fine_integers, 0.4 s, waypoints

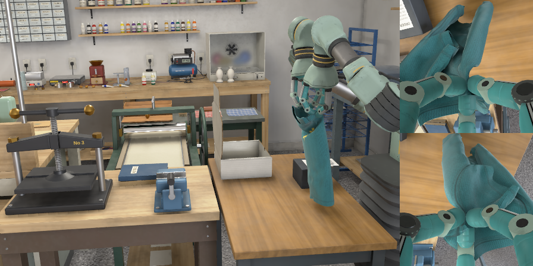R 435 -42 323, 0 24 -97, 25 94 24, 2, tips 0 -10 143, 8 4 142, -7 3 142. L 435 52 327, 0 -24 -97, -27 94 -23, 2, tips 0 10 143, 7 -4 142, -9 -4 143. Base. Camera 853 1266 622, -6 -96 -27, -100 7 -3
43545,-4237,32320,-3840,-30603,-3789,160,0,-1017,14323,782,392,14213,-679,313,14185,43544,5181,32689,4215,-30597,3675,218,0,968,14330,703,-415,14191,-854,-398,14285,0,0,0

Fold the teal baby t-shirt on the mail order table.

42856,-5043,34382,-4009,-30581,-3802,1660,0,963,13079,-1710,-919,12193,1720,-995,12240,42877,4431,34693,4031,-30609,3665,1757,0,-1030,13013,-1705,986,12161,1840,987,12088,3,-2,0
